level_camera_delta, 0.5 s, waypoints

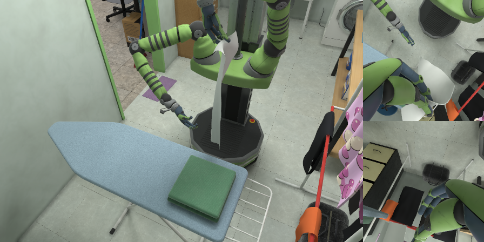R 14 1125 1039, 60 -40 -69, 38 90 -19, 50, tips 15 9 146, 23 73 144, 6 73 144. L 151 544 932, 55 50 -67, 32 -87 -38, 0, tips 15 -33 146, 24 -46 144, 7 -46 145. Camera 1969, -3 73 68, 100 5 0

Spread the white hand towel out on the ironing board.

R500500500500500500501t500500500i500500500m500500500 L506500507500524500500t501486499i497509496m499505497
